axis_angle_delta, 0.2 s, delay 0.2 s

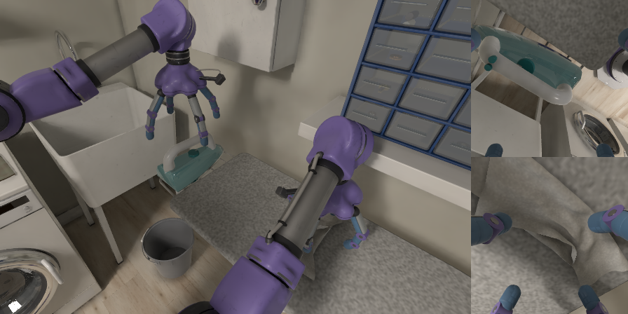R 690 -483 944, 6 -9 -99, 97 -24 8, 120, tips 0 -70 179, 71 0 179, 0 69 179, -69 0 179. L 738 -29 1090, 0 0 -100, -43 -90 0, 195, tips 0 110 179, 110 0 179, 0 -110 179, -110 0 179. Camera 244 -458 1463, 70 36 -61, 48 -88 3

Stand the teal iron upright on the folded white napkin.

right position: -0.9 2.2 2.1; rotation: 0.43 -0.90 0.00 4.4; gripper: 13.6; thumb: 0.0 -0.7 0.0; index: 0.7 0.0 0.0; middle: 0.0 0.9 0.0; ring: -0.9 0.0 0.0
left position: 0.0 0.0 0.0; rotation: 0.33 -0.87 -0.36 0.1
